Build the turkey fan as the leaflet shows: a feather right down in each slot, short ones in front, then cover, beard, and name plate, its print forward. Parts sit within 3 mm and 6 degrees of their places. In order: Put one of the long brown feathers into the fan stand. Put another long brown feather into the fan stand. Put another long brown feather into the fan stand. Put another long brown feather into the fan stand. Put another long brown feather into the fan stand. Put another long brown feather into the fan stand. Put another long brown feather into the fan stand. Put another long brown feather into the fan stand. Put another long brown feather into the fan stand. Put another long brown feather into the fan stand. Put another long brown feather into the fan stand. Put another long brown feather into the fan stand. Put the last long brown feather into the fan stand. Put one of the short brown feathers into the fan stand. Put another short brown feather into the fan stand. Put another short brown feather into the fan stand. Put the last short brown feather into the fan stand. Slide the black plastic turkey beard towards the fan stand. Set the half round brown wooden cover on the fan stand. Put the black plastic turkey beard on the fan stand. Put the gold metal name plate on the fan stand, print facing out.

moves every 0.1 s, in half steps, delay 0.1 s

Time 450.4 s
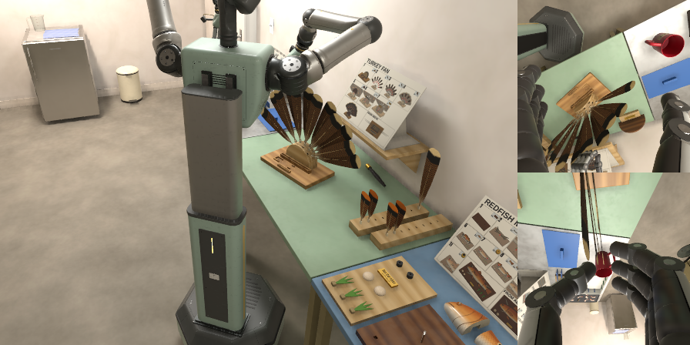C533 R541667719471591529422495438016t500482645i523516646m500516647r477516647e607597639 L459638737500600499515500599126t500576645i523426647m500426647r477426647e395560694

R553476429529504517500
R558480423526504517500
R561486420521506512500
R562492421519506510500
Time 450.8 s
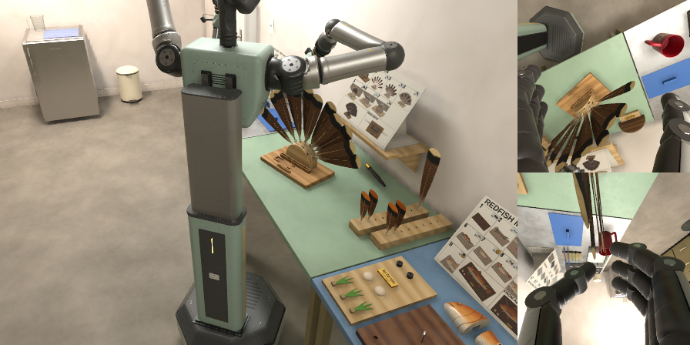C533 R552663705463581546420497440016t500482645i523516646m500516647r477516647e616609613 L459638737500600499515501599126t500576645i523426647m500426647r477426647e395560694

R564496423514506508500
R564498423510506507500t500501500m500499500
R563502424506504506500e469574397
R561506426504504504500
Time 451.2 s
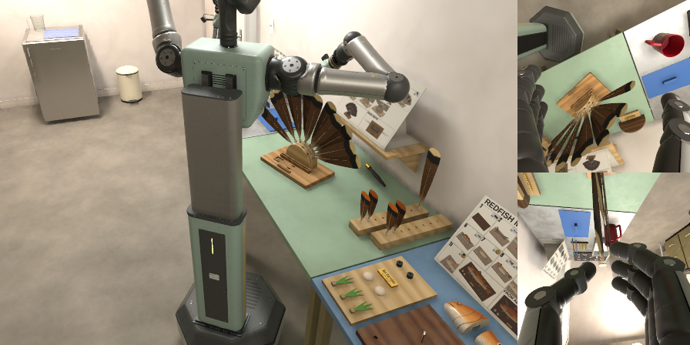C533 R566662689461573556417499444016t500482645i523516646m500516647r477516647e615626582 L459638737500600500515500599126t500576645i523426647m500426647r477426647e395560695

R561508426503506503500
R563506424503506503500
R564508426503506503500e451524427
R564508426501506501500e448496424
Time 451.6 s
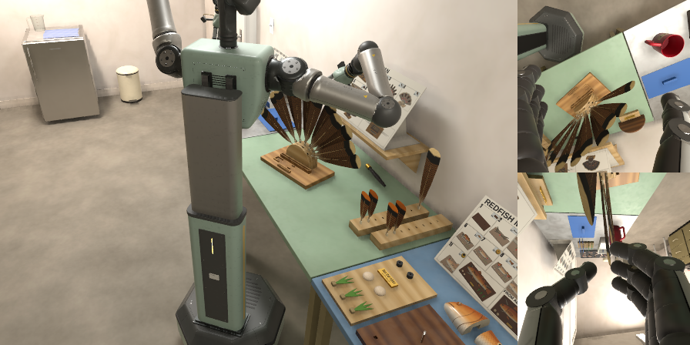C533 R580664673461570560415499447014t500483645i523516646m500515647r477516647e605640563 L459638737500600499515500599126t500576645i523426647m500426647r477426647e396561694

R563508427501506501500e449472429
R564510428500506500500e451460436
R565510433e460452450
R568512433499504499500e465456461 Le503502500
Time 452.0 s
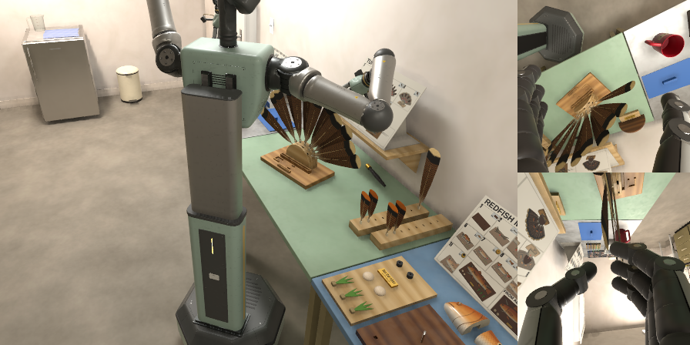C533 R597667655463569562413498451014t500483645i523516646m500515647r477516647e591634544 L459638737500600500515500599126t500576645i523426647m500426647r477426647e396561694

R571512432499506499500
R571512435499506499500e478448479
R571518435496504499500
R573514437494504497500
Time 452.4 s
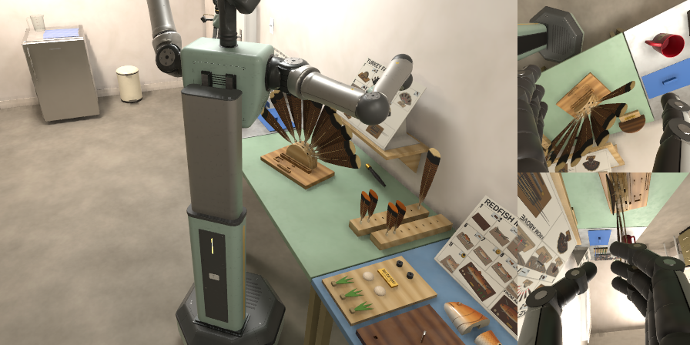C533 R611669643466570563411498454014t500483645i523516646m500515647r477516647e587627540 L459638737500600499515500599126t500576645i523426647m500426647r477426647e396560695

R573516440494504497500e504454504
R575518439494504497500e507444513
R576518442493504496500
R576518442493504496500
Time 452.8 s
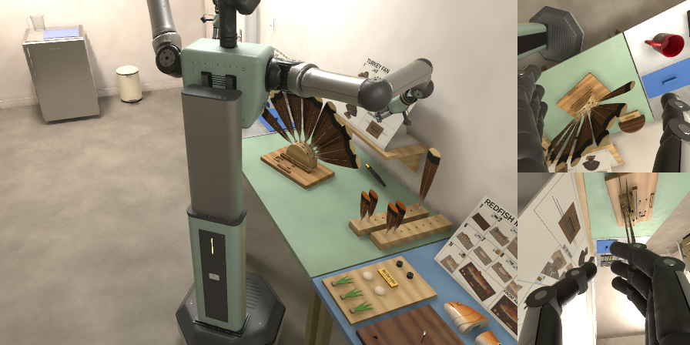C533 R628674630469573561410498456014t500483645i523516646m500515647r477516647e587616541 L459638737500600500515500599126t500576645i523426647m500426647r477426647e396561695

R573518442493504496500
R573520442493504496500
R573518442493504496500e532464545
R576516442493504496500
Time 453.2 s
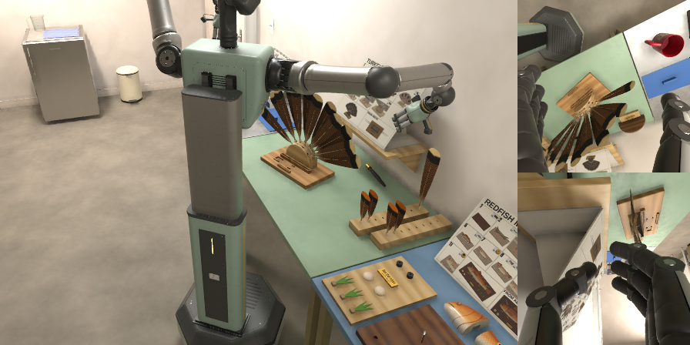C533 R647679616472577558409498459014t500483645i523516646m500515647r477516647e594606550 L459638737500600500515500599126t500576645i523426647m500426647r477426647e396561694

R574516444493504496500
R574518444493504496500
R571524452493504496500
R567528465
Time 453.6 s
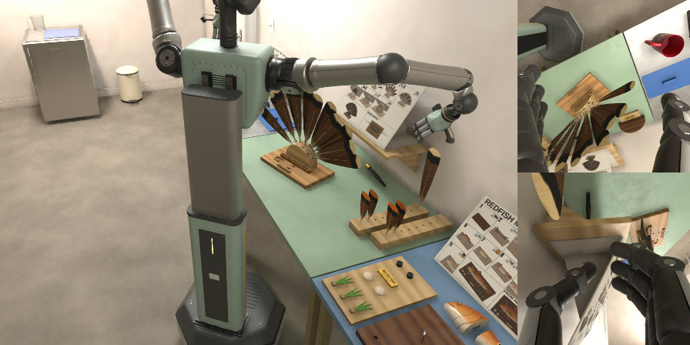C533 R664683604475580555408498461014t500483645i523516646m500515647r477516647e604603565 L459638737500600500515500599126t500576645i523426647m500426647r477426647e395561694

R556530477
R544528484499502499500
R530520490
R517514491
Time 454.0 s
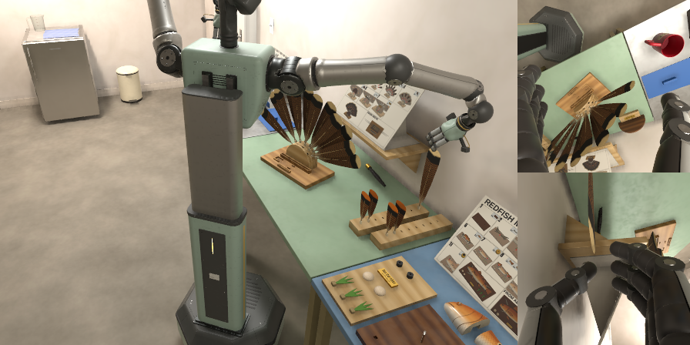C533 R675690601476581554408498462014t500483645i523516646m500515647r477516647e611610577 L459638737500600500515500599126t500576645i523426647m500426647r477426647e395561694

R506506494
hold
hold
hold
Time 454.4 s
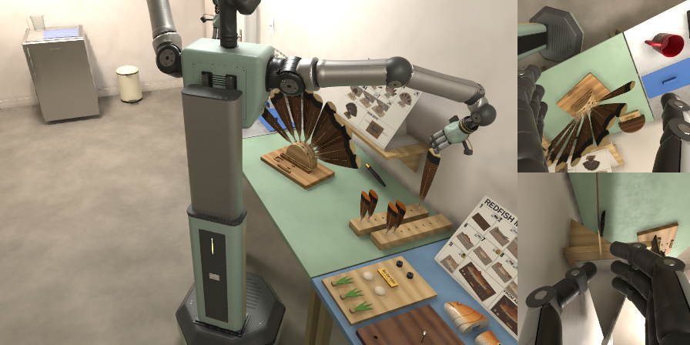C533 R676691600476581554407498462014t500483645i523516646m500515647r477516647e612611578 L459638737500600500515500599126t500576645i523426647m500426647r477426647e395561694

hold
hold
R492498500
R492496500
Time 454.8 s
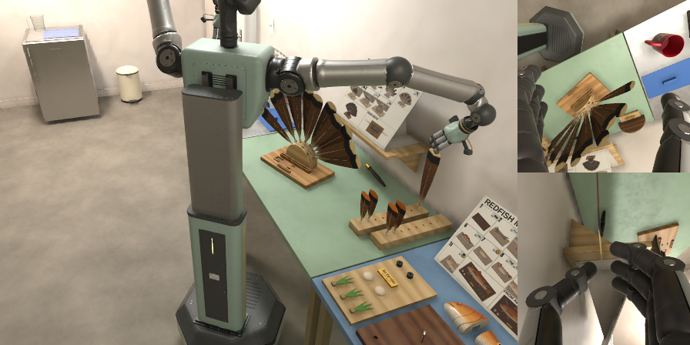C533 R676691600476581554407498462014t500483645i523516646m500515647r477516647e612611578 L459638737500600499515500599126t500576645i523426647m500426647r477426647e395561694

hold
hold
hold
R497502500
R499508499
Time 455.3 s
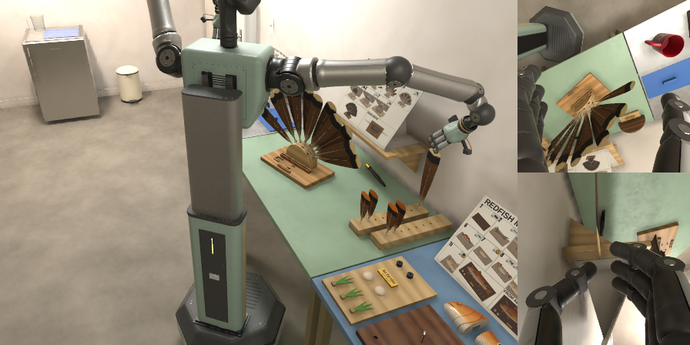C533 R675690600477581554407498462014t500483645i523516646m500515647r477516647e612611577 L459638737500600500515500599126t500576645i523426647m500426647r477426647e395561694

R499514499
R499520499
R497524500
R496524499
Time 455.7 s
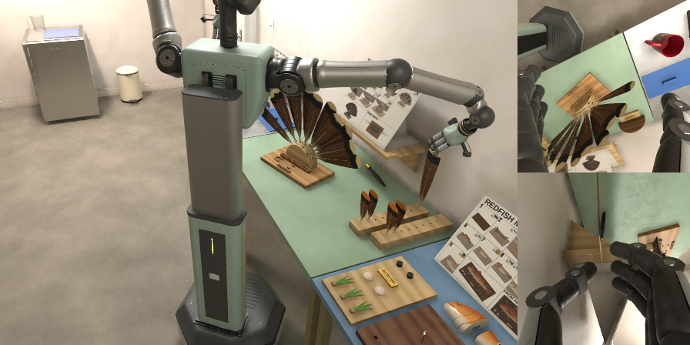C533 R676694601476581554407498462014t500483645i523516646m500515647r477516647e612613578 L459638737500600500515500599126t500576645i523426647m500426647r477426647e395561694

R496522499
R496520499
R496516499
R496512499
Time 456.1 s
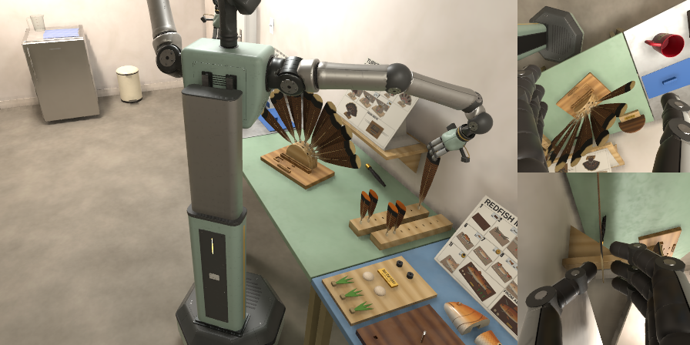C533 R676700601476581554407498462014t500483645i523516646m500515647r477516647e613618579 L459638737500600500515500599126t500576645i523426647m500426647r477426647e395561694

hold
hold
Rt500502500m500498500r500498500
Rt500505500i500496501m500495500r500495500
Rt500505500m500494500
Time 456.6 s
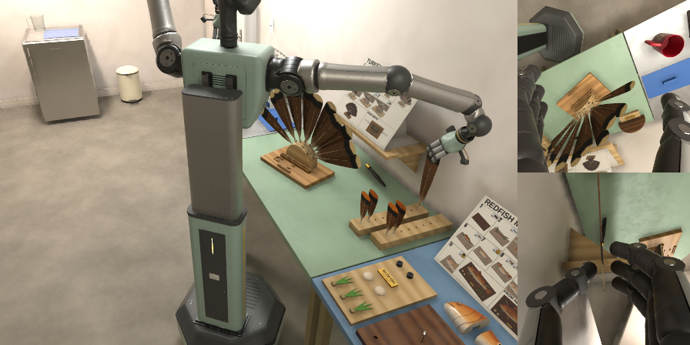C533 R676701601476581554407498462013t500484645i523516646m500515647r477515647e614619579 L459638737500600500515500599126t500576645i523426647m500426647r477426647e395561694

Rt500505500i500496500m500494500r500495500
Rt500505500i500494500m500494500r500495500
Rt500505500i500494500m500494500r500495500
Rt500505500i500495500r500495500
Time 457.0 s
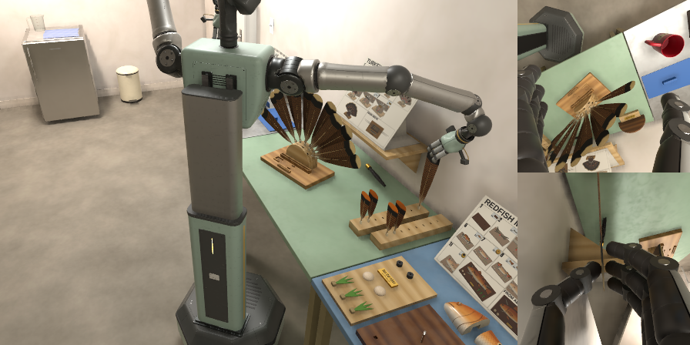C533 R676701601477581554407498462001t500489645i523510647m500508647r477509647e614619579 L459638737500600500515500599126t500576645i523426647m500426647r477426647e395561694

Rt500501499i500499499m500498499r500499499
Rt500505498i500498499m500497498r500498499
Rt500509495i500496498m500495497r500497498
Rt500511495m500494497r500496498
Ri500496498
R496492499i500495498m500493497r500495498
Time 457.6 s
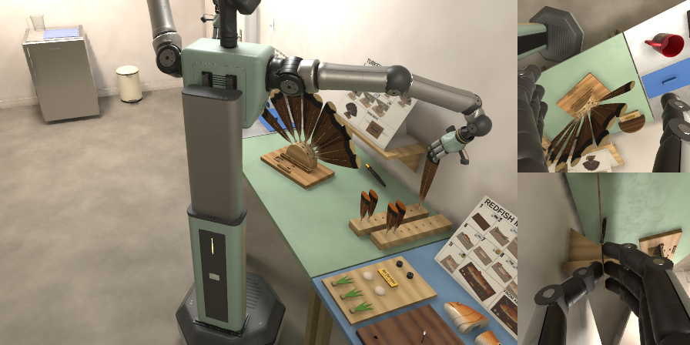C533 R676701601476581554407498462000t500491645i523507646m500507647r477507646e614619579 L459638737500600500515500599126t500576645i523426647m500426647r477426647e395561694

R494484500
R496474499
R496466499
R491460497
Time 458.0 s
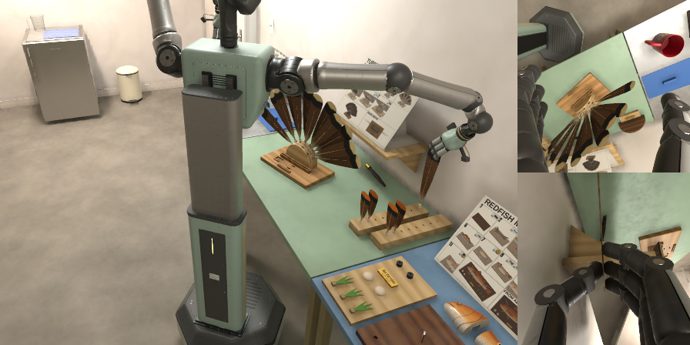C533 R676697601477581554407498462000t500491645i523507646m500507647r477506646e613616578 L459638737500600500515500599126t500576645i523426647m500426647r477426647e395561694

R487456496
R470466491501498501500
R449480484500498503500
R432490476499498504500
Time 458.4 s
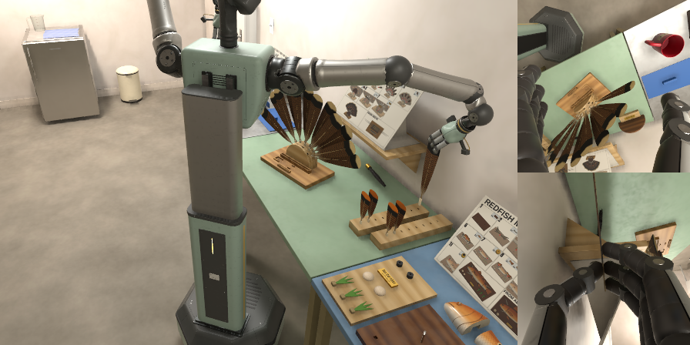C533 R670690599476581554408497462000t500491645i523507646m500507647r477506646e609608573 L459638737500600499515501599126t500576645i523426647m500426647r477426647e395561694

R422490471499496504500
R412492470499496504500
R406494470497496506500
R404494479
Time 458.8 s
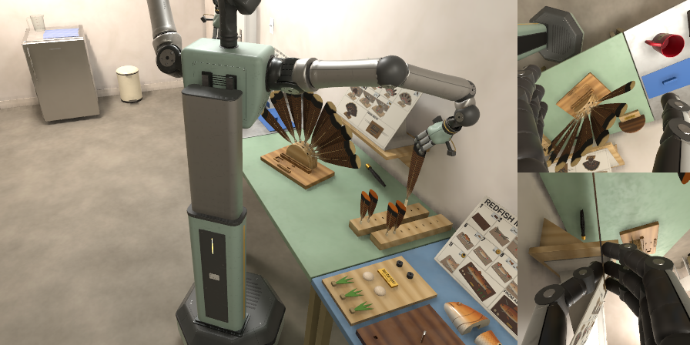C533 R655689594473581552408495460000t500492645i523507646m500506647r477506646e601605560 L459638737500600499515500599126t500576645i523426647m500426647r477426647e395561694

R404492493499498504500e435484432
R405490511499498504500
R410490527
R414490542500498503500
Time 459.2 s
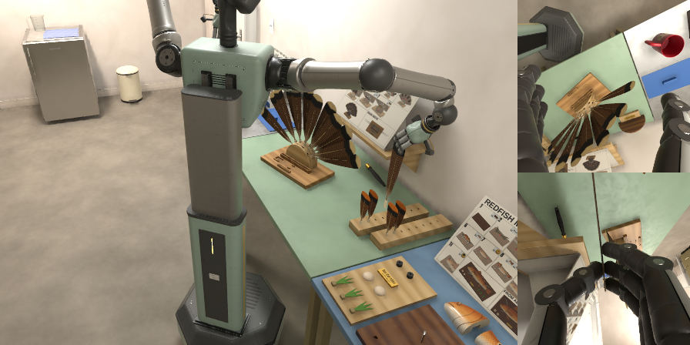C533 R633687595470581551409492459000t500492645i523507646m500506647r477506646e583603540 L459638737500600499515500599126t500576645i523426647m500426647r477426647e395560695

R419488552
R423486559
R430484560500498500500e473526476
R433480563500496500500
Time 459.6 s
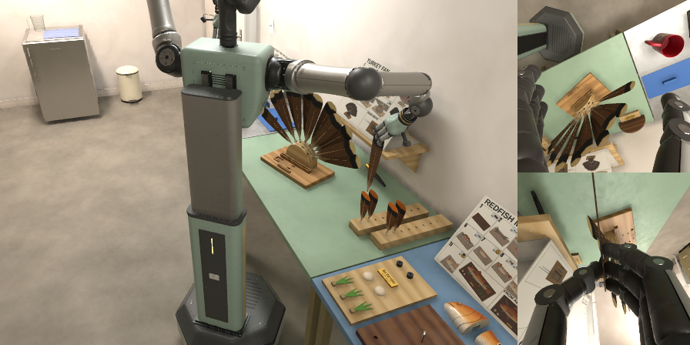C533 R616685608469581550410491458000t500492645i523507646m500506647r477506646e575607533 L459638737500600500515500599126t500576645i523426647m500426647r477426647e396560695

R434480565500496500500
R435478567500494500500
R436478569499492499500
R437476567499492499500e521522510
